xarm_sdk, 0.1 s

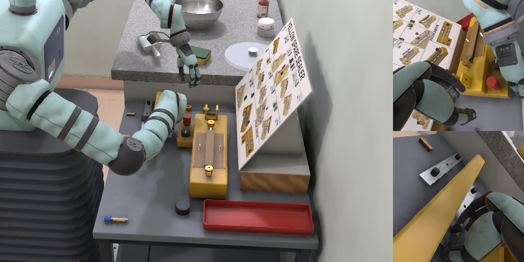R 397 94 802, 0 0 -100, 0 100 0, 11, tips 14 23 90, 15 55 91, 5 36 62. L 445 177 951, 0 -1 -100, -70 72 0, 29, tips 12 -19 105, 18 -60 105, 4 -60 106. Base. Camera 491 -1170 1769, -1 80 -60, 100 4 4
right.set_servo_cartesian([397.0, 93.7, 801.9, -180.0, -0.1, -180.0])
right.set_gripper_position(111)
right.move_thumb(13.9, 22.8, 90.3)
right.move_index(14.6, 55.4, 91.4)
right.move_middle(5.1, 36.4, 62.2)
left.set_servo_cartesian([445.4, 176.6, 950.9, -179.8, -0.5, -135.9])
left.set_gripper_position(304)
left.move_thumb(12.1, -18.6, 104.8)
left.move_index(17.8, -59.9, 105.3)
left.move_middle(3.8, -60.1, 105.6)
base.move(0.0, 0.0, 0.0)

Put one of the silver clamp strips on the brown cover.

right.set_servo_cartesian([397.1, 93.8, 802.2, -180.0, -0.1, -180.0])
right.set_gripper_position(73)
right.move_thumb(14.8, 26.3, 90.3)
right.move_index(15.1, 52.0, 91.4)
right.move_middle(5.2, 36.4, 62.0)
left.set_servo_cartesian([445.5, 176.6, 950.8, -179.8, -0.5, -135.9])
left.set_gripper_position(305)
left.move_thumb(12.4, -19.3, 104.8)
left.move_index(17.7, -59.5, 105.3)
left.move_middle(3.7, -60.0, 105.5)
